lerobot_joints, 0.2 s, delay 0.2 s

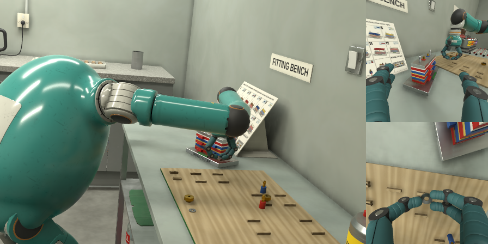R joints 87 76 -52 103 88 -93 71, 520 -289 65, 0 0 -100, 92 -40 0, 13, tips 0 -17 129, 12 13 131, -12 12 130. L joints 92 59 -77 80 9 39 157, 621 19 129, 18 -98 -9, -98 -18 0, 126, tips 0 75 145, 12 -74 147, -12 -74 147. Torso joints 366. Base. Camera -782 -1230 583, 73 64 -24, 67 -73 11
{"right_j1.pos": 86.6, "right_j2.pos": 75.6, "right_j3.pos": -51.8, "right_j4.pos": 102.6, "right_j5.pos": 87.7, "right_j6.pos": -93.3, "right_j7.pos": 70.7, "right_grip.pos": 10, "right_thumb_x.pos": 0.0, "right_thumb_y.pos": -17.0, "right_thumb_z.pos": 129.4, "right_index_x.pos": 11.5, "right_index_y.pos": 13.0, "right_index_z.pos": 130.7, "right_middle_x.pos": -11.5, "right_middle_y.pos": 12.2, "right_middle_z.pos": 130.2, "left_j1.pos": 92.3, "left_j2.pos": 59.4, "left_j3.pos": -77.3, "left_j4.pos": 80.2, "left_j5.pos": 8.9, "left_j6.pos": 38.6, "left_j7.pos": 157.3, "left_grip.pos": 100, "left_thumb_x.pos": 0.0, "left_thumb_y.pos": 75.1, "left_thumb_z.pos": 145.5, "left_index_x.pos": 11.5, "left_index_y.pos": -74.1, "left_index_z.pos": 146.5, "left_middle_x.pos": -11.5, "left_middle_y.pos": -74.1, "left_middle_z.pos": 146.5, "t1.pos": 366.2, "forward.pos": 0.0, "left.pos": 0.0, "turn_left.pos": 0.0}

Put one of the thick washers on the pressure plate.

{"right_j1.pos": 89.1, "right_j2.pos": 73.4, "right_j3.pos": -51.7, "right_j4.pos": 99.9, "right_j5.pos": 87.8, "right_j6.pos": -95.4, "right_j7.pos": 70.3, "right_grip.pos": 8, "right_thumb_x.pos": 0.0, "right_thumb_y.pos": -15.6, "right_thumb_z.pos": 128.8, "right_index_x.pos": 11.5, "right_index_y.pos": 11.5, "right_index_z.pos": 129.5, "right_middle_x.pos": -11.5, "right_middle_y.pos": 10.8, "right_middle_z.pos": 129.5, "left_j1.pos": 92.3, "left_j2.pos": 59.4, "left_j3.pos": -77.3, "left_j4.pos": 80.2, "left_j5.pos": 8.9, "left_j6.pos": 38.6, "left_j7.pos": 157.3, "left_grip.pos": 100, "left_thumb_x.pos": 0.0, "left_thumb_y.pos": 75.1, "left_thumb_z.pos": 145.4, "left_index_x.pos": 11.5, "left_index_y.pos": -74.1, "left_index_z.pos": 146.5, "left_middle_x.pos": -11.5, "left_middle_y.pos": -74.1, "left_middle_z.pos": 146.5, "t1.pos": 366.3, "forward.pos": 0.1, "left.pos": -0.1, "turn_left.pos": 0.0}
